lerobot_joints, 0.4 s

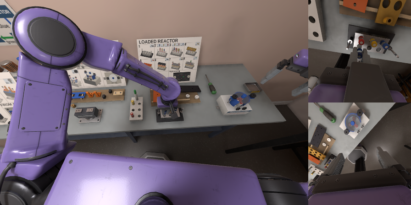R joints 169 75 30 100 59 134 -3, 425 -453 311, 0 0 -100, -50 -87 0, 94. L joints 130 -2 49 106 -35 -55 99, 389 -33 85, 0 0 -100, 15 -99 0, 16. Torso joints 780. Base. Head 5 59. Camera 119 6 620, 52 5 -85, 9 -100 0
{"right_j1.pos": 169.4, "right_j2.pos": 74.8, "right_j3.pos": 30.3, "right_j4.pos": 99.5, "right_j5.pos": 58.7, "right_j6.pos": 134.5, "right_j7.pos": -2.6, "right_grip.pos": 100, "left_j1.pos": 130.0, "left_j2.pos": -2.3, "left_j3.pos": 48.8, "left_j4.pos": 105.6, "left_j5.pos": -34.9, "left_j6.pos": -55.4, "left_j7.pos": 99.4, "left_grip.pos": 17, "t1.pos": 779.8, "forward.pos": 0.0, "left.pos": 0.0, "turn_left.pos": 0.0, "pan.pos": 5.0, "tilt.pos": 58.6}

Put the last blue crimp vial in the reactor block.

{"right_j1.pos": 169.5, "right_j2.pos": 74.8, "right_j3.pos": 30.3, "right_j4.pos": 99.5, "right_j5.pos": 58.7, "right_j6.pos": 134.5, "right_j7.pos": -2.6, "right_grip.pos": 100, "left_j1.pos": 128.0, "left_j2.pos": -4.3, "left_j3.pos": 46.9, "left_j4.pos": 105.1, "left_j5.pos": -37.2, "left_j6.pos": -52.1, "left_j7.pos": 99.3, "left_grip.pos": 13, "t1.pos": 779.8, "forward.pos": 0.0, "left.pos": 0.0, "turn_left.pos": 0.0, "pan.pos": 5.0, "tilt.pos": 58.6}
